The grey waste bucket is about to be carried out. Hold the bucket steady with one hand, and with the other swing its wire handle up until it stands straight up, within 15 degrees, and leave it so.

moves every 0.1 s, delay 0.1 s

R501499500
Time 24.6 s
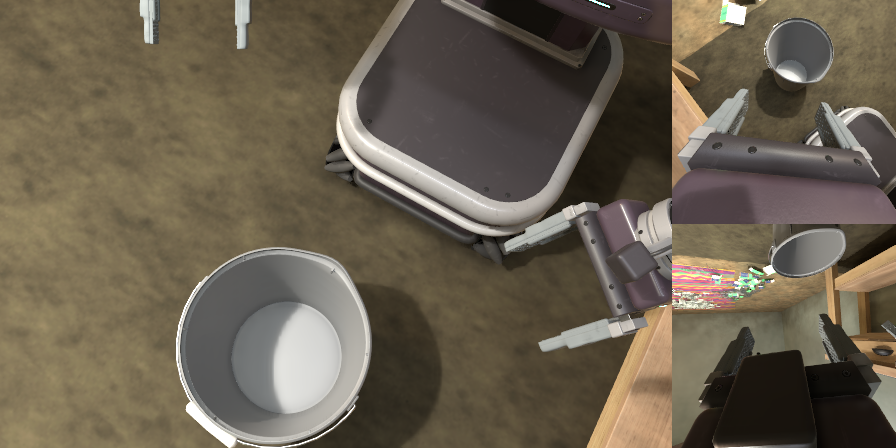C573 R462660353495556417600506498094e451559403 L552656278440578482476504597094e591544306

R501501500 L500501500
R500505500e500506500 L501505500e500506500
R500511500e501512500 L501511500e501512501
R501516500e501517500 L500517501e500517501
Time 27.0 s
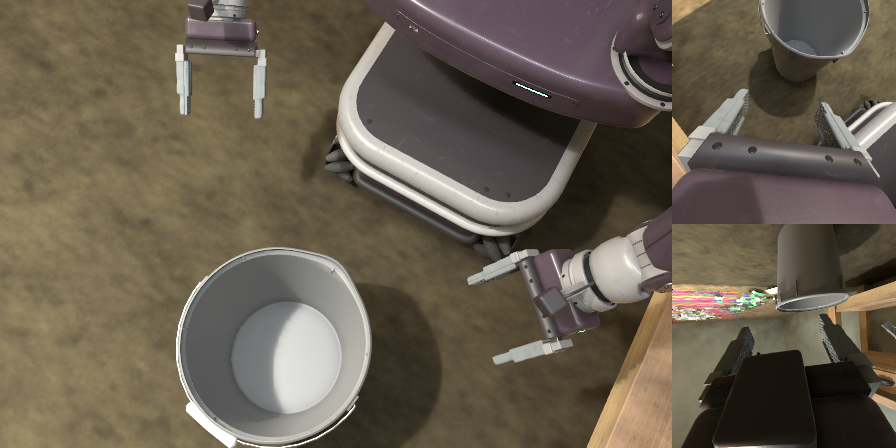C573 R462704353495556417600506498094e451603403 L552699278440578482476504597094e591588306

hold
hold
hold
R503500496502496504460 L496500497501500501460
R506500491505492508460 L491500492503499501460
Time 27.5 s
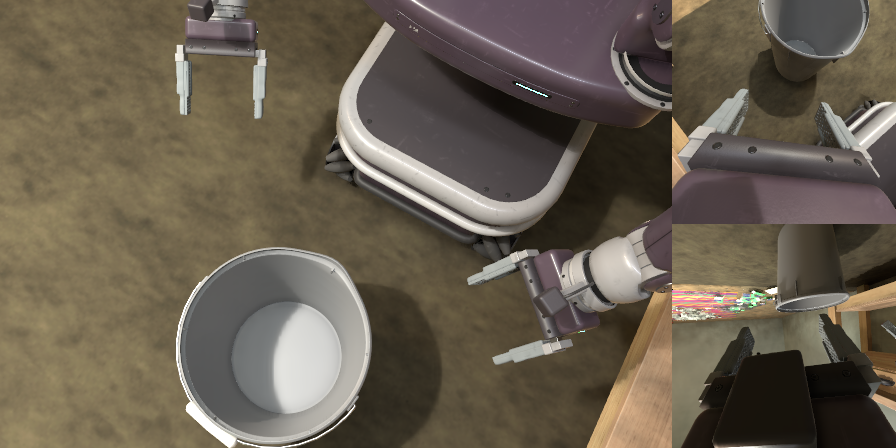C573 R463704352496557418600508501093e451603402 L552699277439578482476503597094e591589306

R508501487508487512460 L487501487504499502460
R509501483510484515488 L483501484505499503485
R510501481512482517500 L481501483505498503500
R511501482512482517500 L481501483505498502500
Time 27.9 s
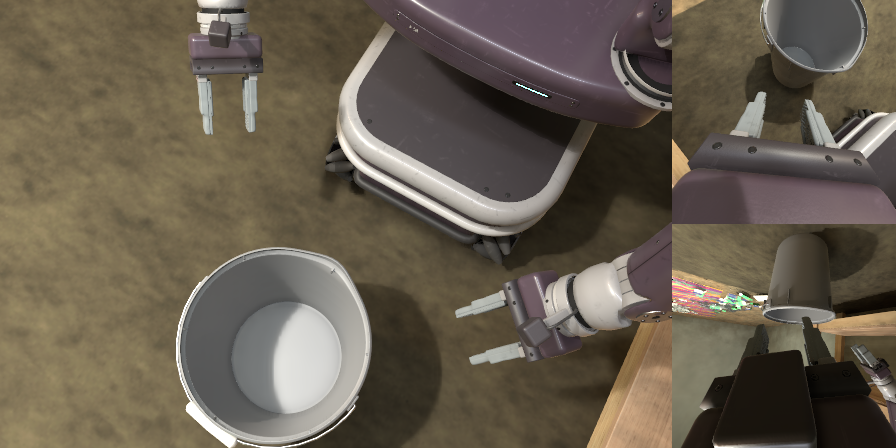C573 R466704345501569427593527526049e456596387 L544700271437577487474495596050e587591300

R510501482511482517500 L481501483505498502500
R509502482511482517500 L481501483505498503500
R509502482511482517500 L481501483505498503500
R508501482511482517500 L481502483505498503500
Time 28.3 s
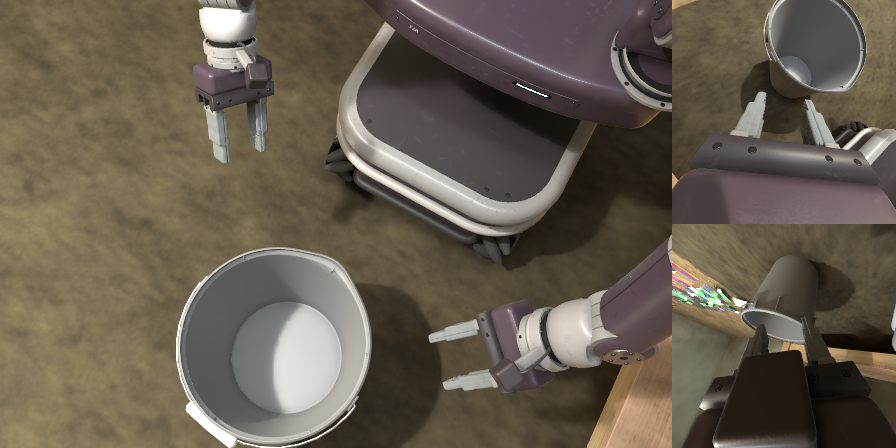C573 R470706336500580440572541555049e467590370 L535701263435576492471486595050e582594294

R508501483511482517500 L481502483505498503500
R508501482511482517500 L481502484505498503500
R507502482511483517500 L481503484505498503500
R506502482511483517500 L481504484505498503500
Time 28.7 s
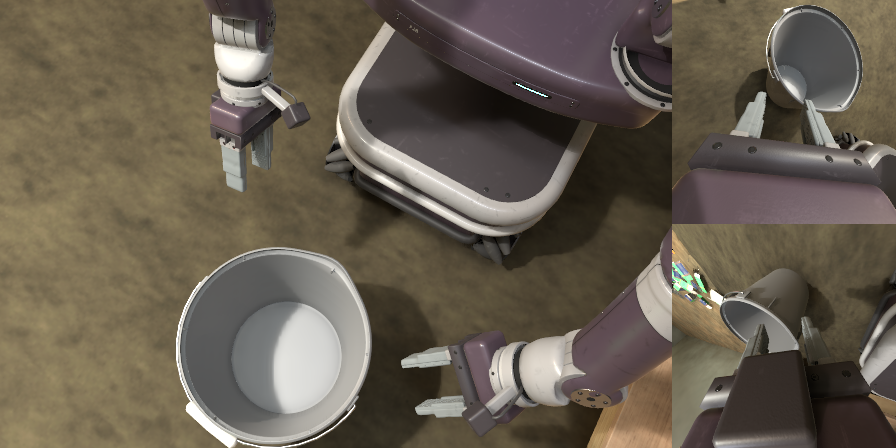C573 R474707328492589455542544579049e481586358 L526703256432573496470476592050e578600289

R505502482512482517500 L481504485505498502500
R505502482512482517500 L480504485505498502500
R505502481511482517500 L480505485505498503500
R505503481511482517500 L480507486505498503500
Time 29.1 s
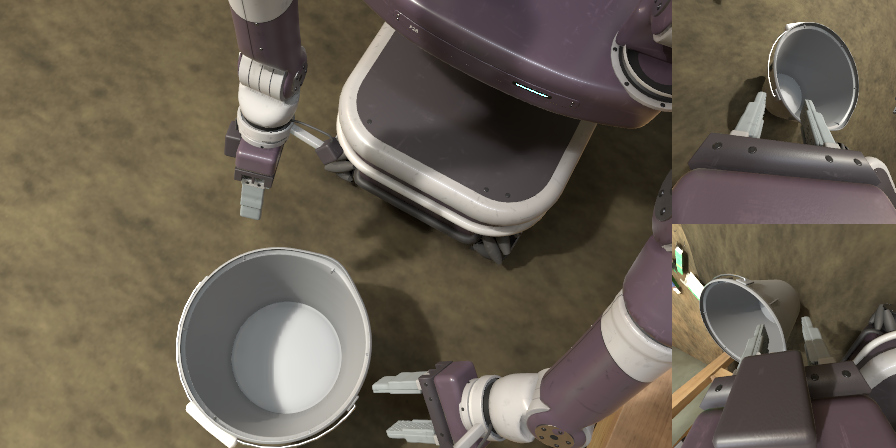C573 R476708320480592467507535593049e493586350 L517705249430571501468467589050e573607284

R504505481511482517500 L480508487505498503500
R503506482511483516500 L481510488504498503500
R501508486510485515500 L483510491504498503500
R499509490508487513500 L487510494503498502500
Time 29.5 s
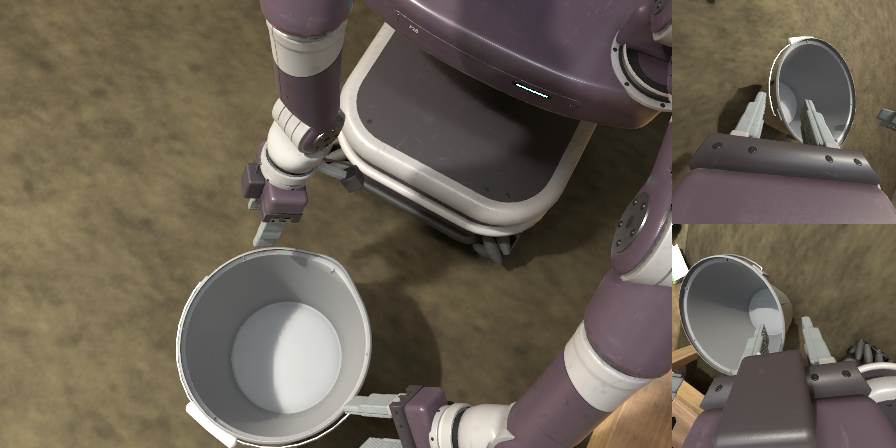C573 R478711312466591475476517596049e501590339 L508710244427568505468459585050e569617281

R498507493506490510500 L490508497502498502500
R498505496504493507500 L494506499502499501500
L497503500
R500500501500499501500
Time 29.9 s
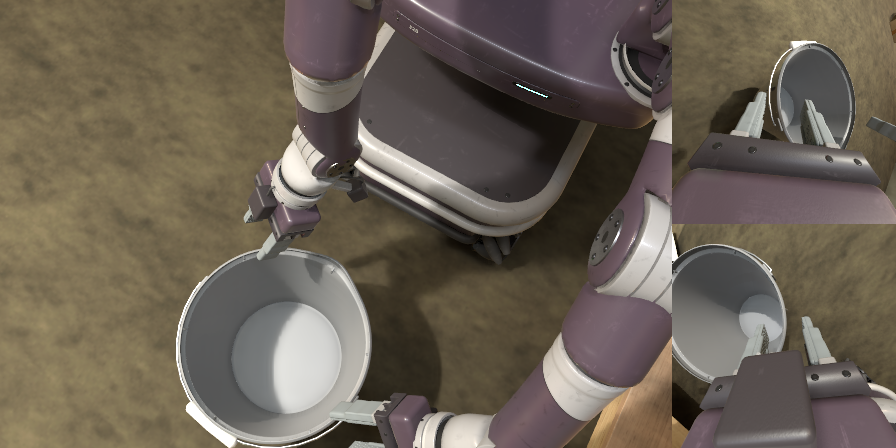C573 R477714310459588477464507593049e504594334 L505713243426567507467456583050e568622280

hold
L501499500
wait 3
L500498501
hold
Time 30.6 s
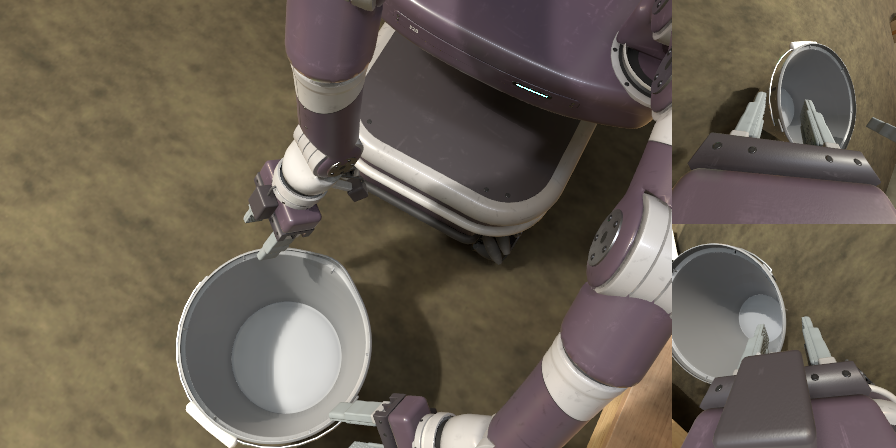C573 R477714310458588477464507593049e504594334 L505713243426567506467456584050e568622280

hold
hold
R497508497 L492505498
R493517493500501500500 L484513497500501500500
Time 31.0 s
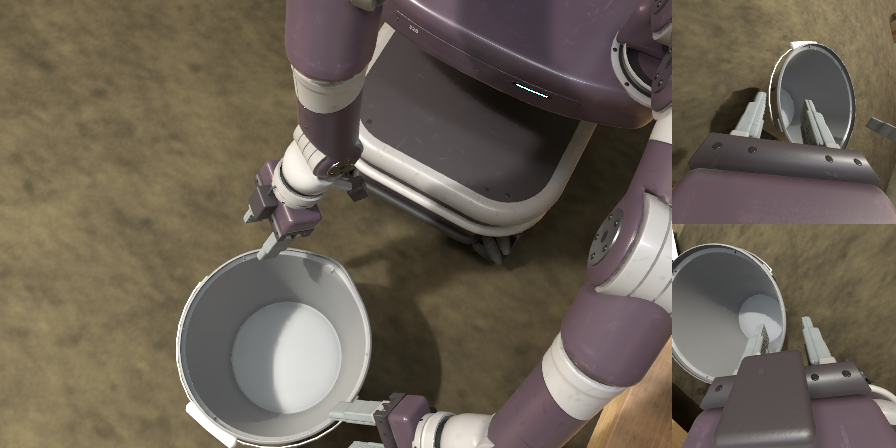C573 R477715309458588477464507593049e503595334 L504713243426567506467456584050e567623280

R489524492 L480522499
R488526492 L478525501499501501500
R489525494 L479525501
R490522494500500500480 L481522502
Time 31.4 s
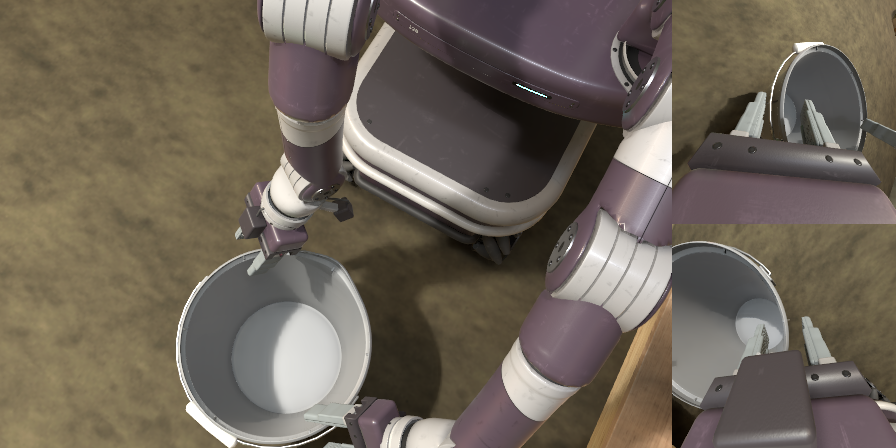C573 R472727306458588478465507593049e499607329 L495724243426567508469456584050e562638281

R492516496 L485516502
R494510497 L489510502500499500500
R497504499 L494503501
R500501500
